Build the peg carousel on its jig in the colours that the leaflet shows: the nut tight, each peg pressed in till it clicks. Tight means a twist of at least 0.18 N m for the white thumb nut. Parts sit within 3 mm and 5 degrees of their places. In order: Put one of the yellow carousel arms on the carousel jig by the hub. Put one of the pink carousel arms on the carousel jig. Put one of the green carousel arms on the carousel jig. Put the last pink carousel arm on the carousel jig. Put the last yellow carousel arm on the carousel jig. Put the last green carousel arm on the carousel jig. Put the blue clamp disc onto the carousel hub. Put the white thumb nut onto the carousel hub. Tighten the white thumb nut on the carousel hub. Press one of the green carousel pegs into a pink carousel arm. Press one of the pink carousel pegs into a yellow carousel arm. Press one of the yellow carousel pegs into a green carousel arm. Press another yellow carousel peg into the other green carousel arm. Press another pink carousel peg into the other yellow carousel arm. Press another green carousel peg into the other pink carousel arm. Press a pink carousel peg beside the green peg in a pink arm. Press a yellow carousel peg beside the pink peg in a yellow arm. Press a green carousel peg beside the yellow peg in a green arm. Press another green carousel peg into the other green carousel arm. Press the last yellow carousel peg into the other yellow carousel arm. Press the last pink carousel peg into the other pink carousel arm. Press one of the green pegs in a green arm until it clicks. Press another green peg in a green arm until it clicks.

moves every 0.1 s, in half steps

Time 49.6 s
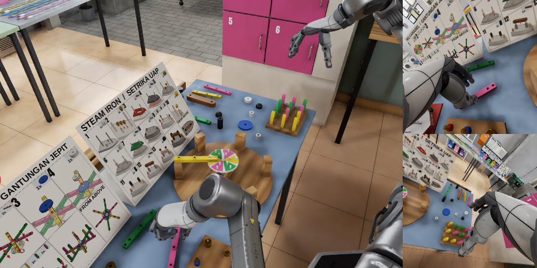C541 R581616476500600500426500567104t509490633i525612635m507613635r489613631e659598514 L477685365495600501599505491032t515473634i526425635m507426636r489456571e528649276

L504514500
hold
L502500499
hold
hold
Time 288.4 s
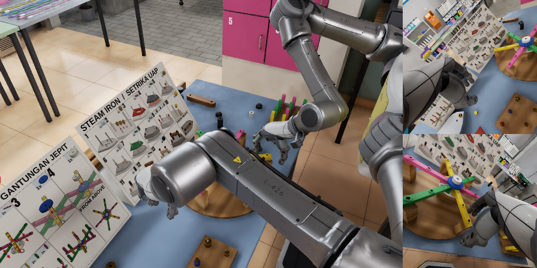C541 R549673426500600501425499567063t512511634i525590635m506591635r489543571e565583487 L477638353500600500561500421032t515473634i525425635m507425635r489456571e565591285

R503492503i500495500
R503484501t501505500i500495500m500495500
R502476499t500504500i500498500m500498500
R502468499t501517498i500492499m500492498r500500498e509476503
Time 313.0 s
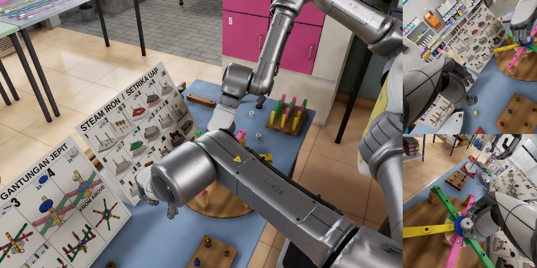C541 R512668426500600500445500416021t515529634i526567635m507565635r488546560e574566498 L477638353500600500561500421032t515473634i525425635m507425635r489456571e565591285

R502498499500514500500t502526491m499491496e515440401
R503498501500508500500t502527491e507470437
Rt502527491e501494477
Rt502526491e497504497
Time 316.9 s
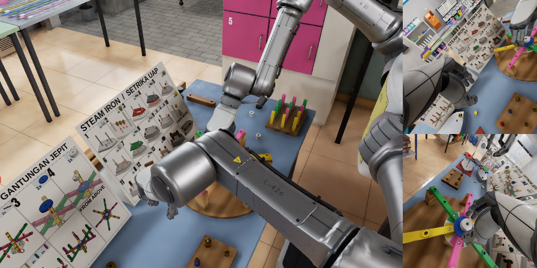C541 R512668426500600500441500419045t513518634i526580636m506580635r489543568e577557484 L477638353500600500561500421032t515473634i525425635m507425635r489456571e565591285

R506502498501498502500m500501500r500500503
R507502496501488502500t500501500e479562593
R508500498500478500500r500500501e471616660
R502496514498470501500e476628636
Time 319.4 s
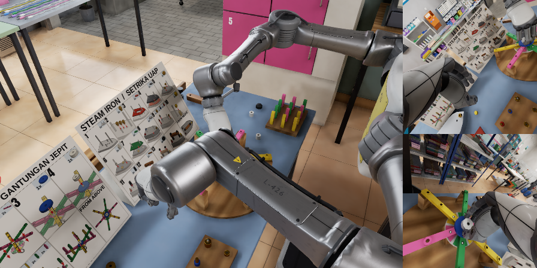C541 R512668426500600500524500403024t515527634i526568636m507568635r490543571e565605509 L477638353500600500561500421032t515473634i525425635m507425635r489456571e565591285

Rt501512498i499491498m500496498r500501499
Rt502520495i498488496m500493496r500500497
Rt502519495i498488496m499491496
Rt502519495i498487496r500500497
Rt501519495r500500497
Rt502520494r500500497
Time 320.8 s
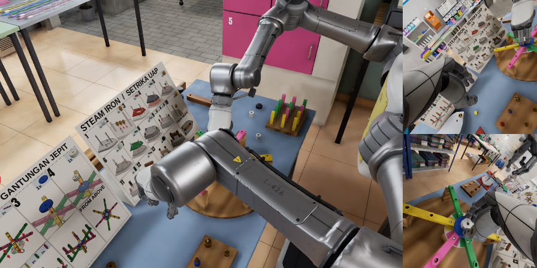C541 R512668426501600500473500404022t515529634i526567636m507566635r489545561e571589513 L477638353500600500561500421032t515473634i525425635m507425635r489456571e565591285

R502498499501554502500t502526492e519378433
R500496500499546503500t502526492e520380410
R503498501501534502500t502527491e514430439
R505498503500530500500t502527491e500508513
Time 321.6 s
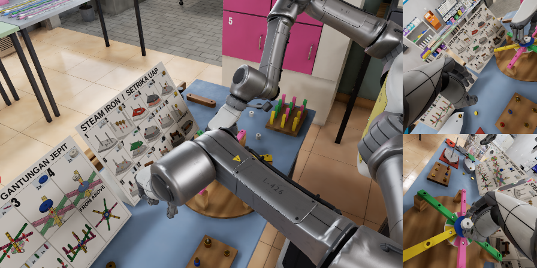C541 R512668426500600500419500441021t515529634i526567636m507566635r489547560e573579510 L477638354500600500561500421032t515473634i525425635m507425635r489456571e565591285

R502498499501558502500t502526491
R503500501500558500500t502526491
R503500501500558500500t502526491e485502465
R503498501500558500500t502526492e484494457
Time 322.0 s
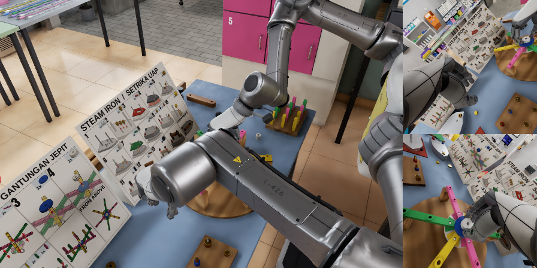C541 R512668426500600500403500476021t515529634i526567636m507566635r489547560e570582507 L477638353500600500561500421032t515473634i525425635m507425635r489456571e565591285

R503498501502558499500t502526492
R503498501502558499500t502527492
R503498501502552499500t502527492
R502498499502542499500t502527492m500492497
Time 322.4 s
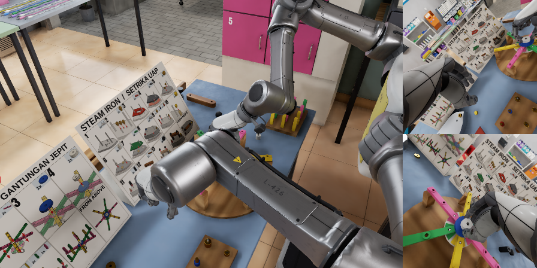C541 R512668427500600500402500521022t515528634i526566636m507565635r489547560e567581498 L477638353500600500561500421032t515473634i525425635m507425635r489456571e565591285

R502500499502528499500t502527491
R502500499502514499500t502527491
Rt502527491
R502498499500504500500t502527491
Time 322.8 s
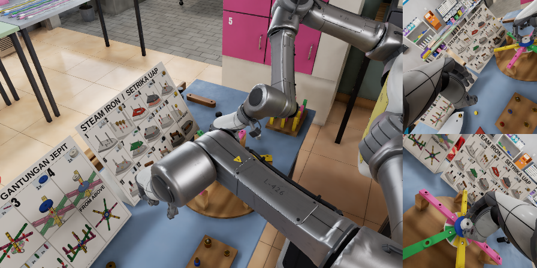C541 R512668427500600500405500533022t515528634i526566636m507566635r489547560e567581495 L477638353500600500561500421032t515473634i525425635m507425635r489456571e565591285

Rt502527491e499498490
Rt502527491
Rt502527491
Rt501515496i498492497m499495498
Rt500501500i500499500m500499500
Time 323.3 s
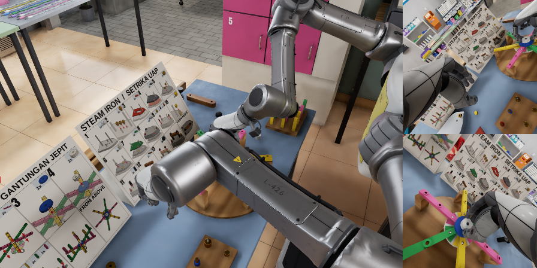C541 R512668427500600500406500533022t515528634i526566636m507566635r489547560e567581494 L477638353500600500561500421032t515473634i525425635m507425635r489456571e565591285

Rt500499500i500501500m500501500
hold
Rt500500499i500501500m500501500
Ri500501500m500501500
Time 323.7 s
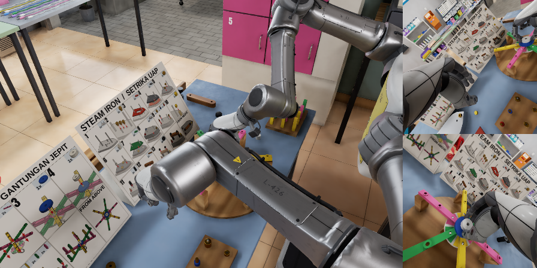C541 R512668426500600500406500534026t514525634i527568636m507567635r489547560e567581494 L477638353500600500561500421032t515473634i525425635m507425635r489456571e565591285

Rt500497500i500505500m500505500
Rt499494500i499510500m500512500r500498505
Rt499491500i499513500m500514500r501497507
Rt499495500m500510500r501497507
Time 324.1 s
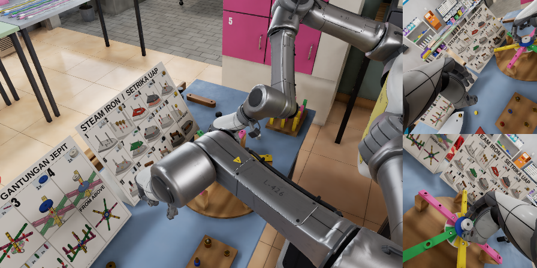C541 R512668426500600500406500534038t514521634i526575636m507575635r489546563e567581494 L477638353500600500561500421032t515473634i525425635m507425635r489456571e565591285

Rt500499500m500504500r500499506
Rt500502500
Rt500503500r500500503
hold
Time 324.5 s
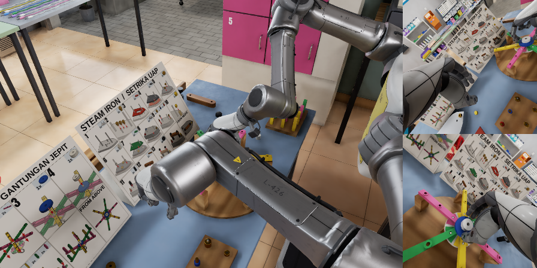C541 R512668426500600500406500534046t513520634i526582636m507582635r489544571e567581494 L477638353500600500561500421032t515473634i525425635m507425635r489456571e565591285

Rt500501500
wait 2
R503496501
R504490501
R504482501
R503474501
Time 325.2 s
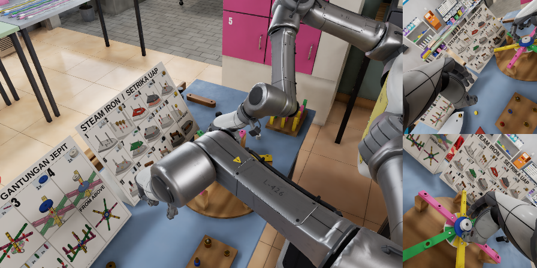C541 R512666427500600500406500534046t514520634i526582636m507582635r489544571e567579494 L477638353500600500561500421032t515473634i525425635m507425635r489456571e565591285

R500464500
R500458500
R503456501
R504454501e512472498
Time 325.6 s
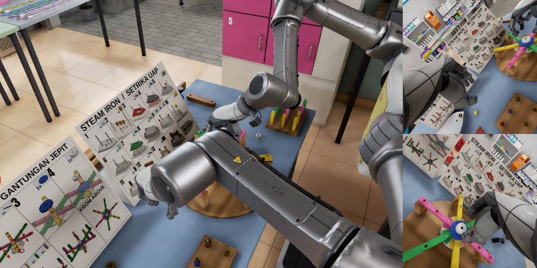C541 R512659426500600500406500534046t514520634i526582636m507582635r489544571e569575495 L477638353500600500561500421032t515473634i525425635m507425635r489456571e565591285

R504462501e509474495
R502470499
R500478500
R503486501
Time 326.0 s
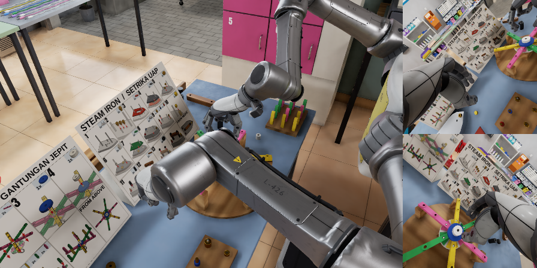C541 R512651426500600500406500534046t514520634i526582636m507582635r489544571e571570495 L477638353500600500561500421032t515473634i525425635m507425635r489456571e565591285

hold
hold
R503498501
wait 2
B499504497
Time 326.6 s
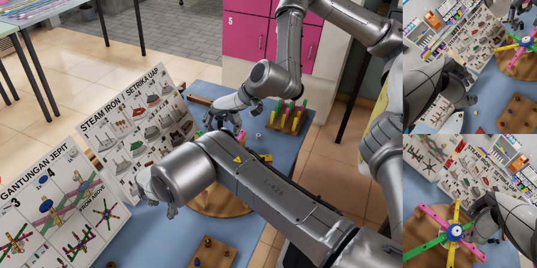C541 R512651426500600500406500534046t514520634i526582636m507582635r489544571e571570495 L477638353500600500561500421032t515473634i525425635m507425635r489456571e565591285

B496510492
B493517486
B490524481
B488531477
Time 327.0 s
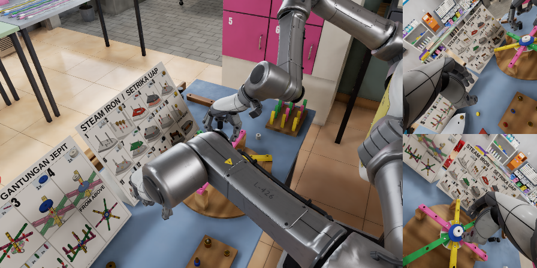C541 R512651424500600500407500538046t514520634i526582636m507582635r489544571e574570490 L474638353500600500558500418032t515473634i525425635m507425635r489456571e559591281

B486538472
B484543467
B482548463
B480552460
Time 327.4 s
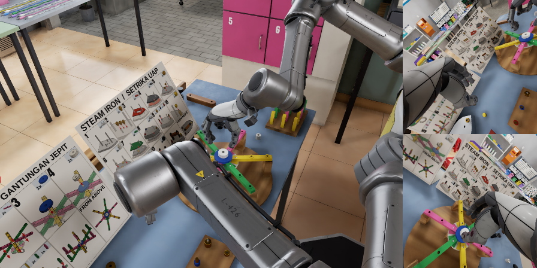C541 R510651418500600500412500547046t514520634i526582636m507582635r489544571e579570477 L465638350500600500549500413032t515473634i525425635m507425635r489456571e543591270

B479556457
B479558456
B478560454
B478561454
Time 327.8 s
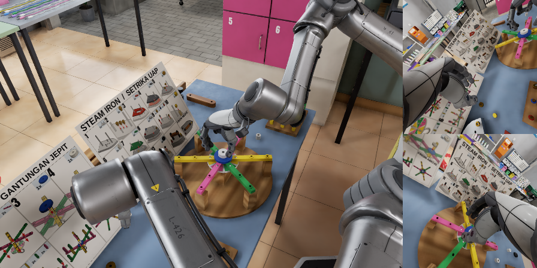C541 R508651409500600500419500558046t514520634i526582636m507582635r489544571e584570459 L454638349500600500537500407032t515473634i525425635m507425635r489456571e520591259

B478561454
B478560454
B479558456
B480554458
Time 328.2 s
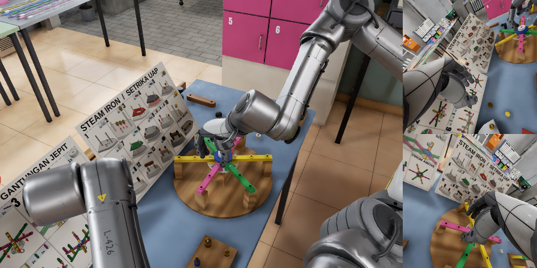C541 R504651401500600500428500569046t514520634i526582636m507582635r489544571e586570440 L442638348500600500524500403032t515473634i525425635m507425635r489456571e495591251

B481551461
B483547465
B485541468
B487535472
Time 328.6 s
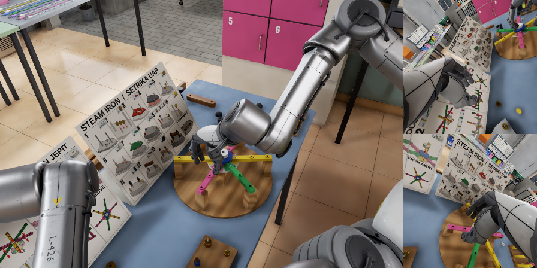C541 R499651395500600500436500577046t514520634i526582636m507582635r489544571e586570425 L432638350500600500513500401032t515473634i525425635m507425635r489456571e474591247

B489529478
B491522483
B493515488
B497508494
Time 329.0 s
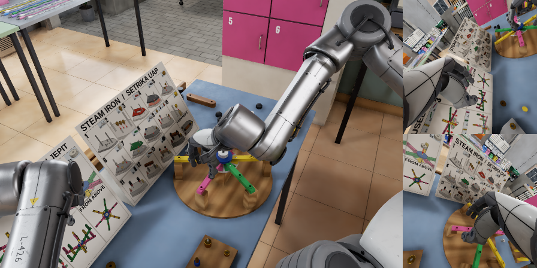C541 R497651392500600500440500580046t514520634i526582636m507582635r489544571e585570418 L428638351500600500507500400032t515473634i525425635m507425635r489456571e464591245

hold
hold
hold
hold
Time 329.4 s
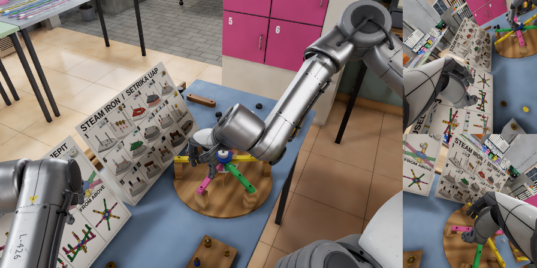C541 R498651393500600500441500580046t514520634i526582636m507582635r489544571e585570417 L428638352500600500507500400032t515473634i525425635m507425635r489456571e463591245

hold
R506498502t501503500i500495499m500496500
R511498512t501507500i500493499m500493500
R516498521t502510500i500494500m500490500
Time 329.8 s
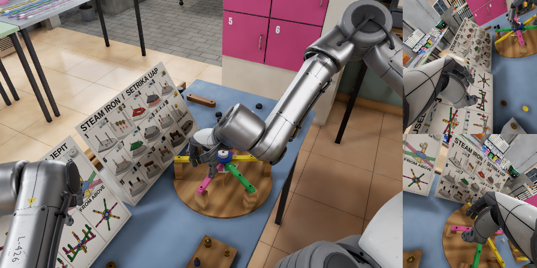C541 R498651393500600500440500580042t514521634i526579635m507580635r489544571e586570418 L427638351500600500507500400032t515473634i525425635m507425635r489456571e463591245

R523500529500498500500t501504500i500496500m500495500
R530498537500496500500t500503500i500496500m500496500
R535498546500496500500t500502499i500498499m500498499
R543498558500496500500t501515496i499493498m499492497r500500498
